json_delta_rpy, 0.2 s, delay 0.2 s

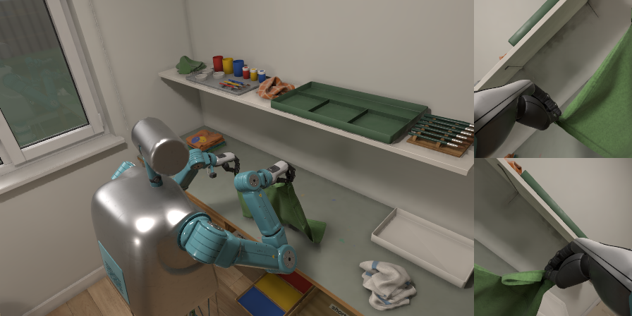R 492 -170 1157, 57 -5 -82, 82 -7 57, 0, tips 16 45 122, 22 55 125, 5 54 124. L 490 131 1067, 41 -3 -91, -91 8 -41, 0, tips 13 -49 121, 21 -51 124, 3 -55 123. Base. Camera -265 -807 1875, 54 66 -52, 73 -67 -9

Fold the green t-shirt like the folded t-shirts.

{"base": {"forward": -19.7, "left": 44.8, "turn_left": -0.1}}
